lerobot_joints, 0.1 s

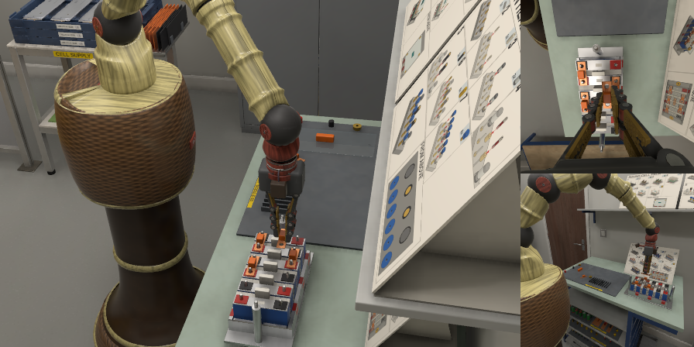R joints 43 37 26 68 0 49 49, 540 -474 177, -1 1 -100, 100 -5 -1, 15. Torso joints 407. Base. Camera 707 -1544 1136, -16 79 -59, 99 16 -4
{"j1.pos": 43.1, "j2.pos": 37.4, "j3.pos": 26.0, "j4.pos": 67.7, "j5.pos": 0.2, "j6.pos": 49.4, "j7.pos": 49.4, "grip.pos": 11, "t1.pos": 407.4, "forward.pos": 0.0, "left.pos": 0.0, "turn_left.pos": 0.0}

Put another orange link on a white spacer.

{"j1.pos": 45.7, "j2.pos": 45.1, "j3.pos": 21.9, "j4.pos": 58.9, "j5.pos": -0.1, "j6.pos": 53.9, "j7.pos": 47.4, "grip.pos": 0, "t1.pos": 407.4, "forward.pos": 0.0, "left.pos": 0.0, "turn_left.pos": 0.0}
